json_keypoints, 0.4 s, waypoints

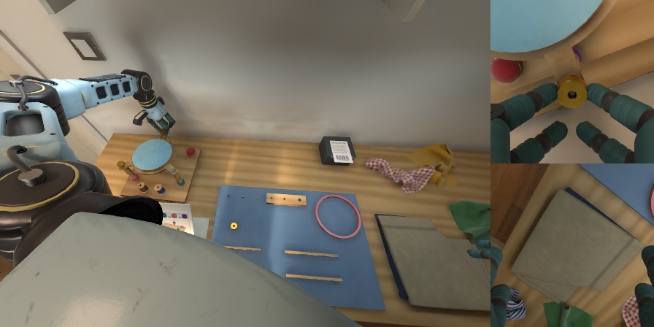R 378 -440 282, 0 0 -100, 50 87 0, 112, tips 19 -66 131, 19 66 131, -19 66 131, -19 -66 131. L 432 591 144, 7 1 -100, 0 100 1, 20, tips 19 18 130, 19 -18 130, -19 -12 128, -19 11 128. Base. Head 29 57. Camera 113 33 719, 47 26 -84, 48 -88 0
{"right": {"points": [377.2, -440.3, 402.3, 344.9, -497.0, 282.0, 410.3, -382.8, 282.6], "thumb": [18.6, -65.9, 131.1], "index": [18.6, 65.7, 131.2], "middle": [-18.6, 65.7, 131.2], "ring": [-18.6, -65.7, 131.2]}, "left": {"points": [423.7, 589.8, 264.1, 432.3, 610.8, 144.6, 432.2, 570.4, 144.3], "thumb": [18.7, 18.2, 130.4], "index": [18.6, -18.4, 130.3], "middle": [-18.6, -11.8, 128.1], "ring": [-18.6, 11.4, 128.2]}, "base": [0.0, 0.0, 0.000], "head": [0.500, 1.000]}

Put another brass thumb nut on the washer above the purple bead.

{"right": {"points": [377.2, -440.0, 402.4, 344.9, -496.8, 282.1, 410.4, -382.5, 282.7]}, "left": {"points": [421.5, 586.1, 262.8, 435.2, 594.3, 143.1, 423.8, 571.3, 143.0], "thumb": [18.6, 13.8, 129.3], "index": [18.6, -11.3, 128.2], "middle": [-18.6, -11.5, 128.0], "ring": [-18.6, 11.1, 128.1]}, "head": [0.499, 0.998]}
